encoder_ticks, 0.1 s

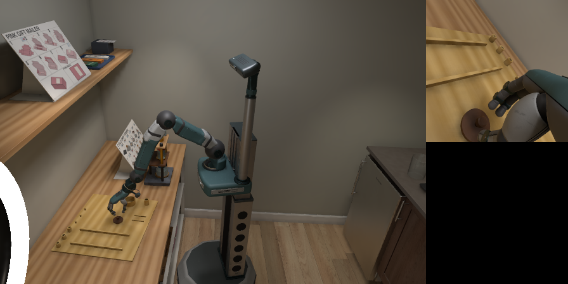R joints -7 46 112 -15 0, 607 85 75, 0 0 -100, 99 12 0, 32, tips 15 23 124, 24 71 125, 7 70 125. Torso joints 706. Base. Camera 416 1514 1252, -20 -86 -47, -98 20 4
1965,2575,3317,1876,2050,32,15,23,124,24,71,125,7,70,125,706,0,0,2048

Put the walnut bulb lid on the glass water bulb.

1964,2592,3304,1872,2051,32,16,23,124,24,71,125,7,70,125,706,0,0,2048
